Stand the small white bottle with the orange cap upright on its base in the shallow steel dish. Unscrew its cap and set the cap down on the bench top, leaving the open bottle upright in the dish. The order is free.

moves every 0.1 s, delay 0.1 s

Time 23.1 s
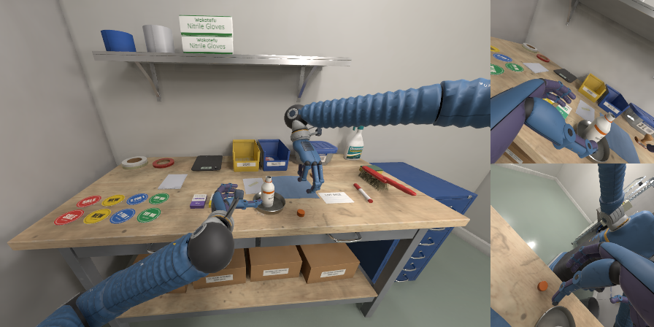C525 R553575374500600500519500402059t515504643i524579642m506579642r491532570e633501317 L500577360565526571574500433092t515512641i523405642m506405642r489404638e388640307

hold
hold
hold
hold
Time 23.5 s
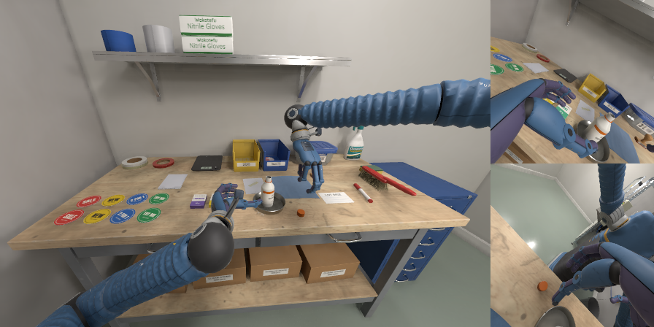C525 R553575374500600500519500402059t515504643i524579642m506579642r491532570e633501317 L500577360565526571574500433092t515512641i523405642m506405642r489404638e388640307

hold
hold
hold
hold
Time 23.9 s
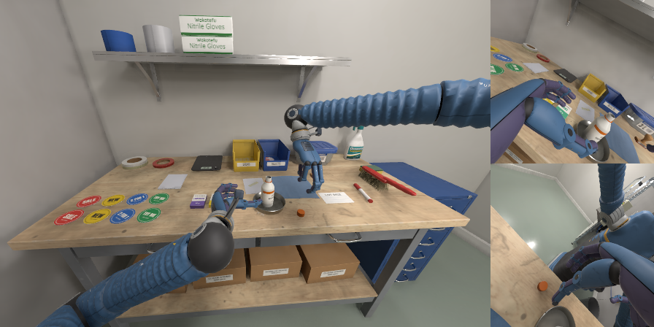C525 R553575374500600500519500402059t515504643i524579642m506579642r491532570e633501317 L500577360565526571574500433092t515512641i523405642m506405642r489404638e388640307

done
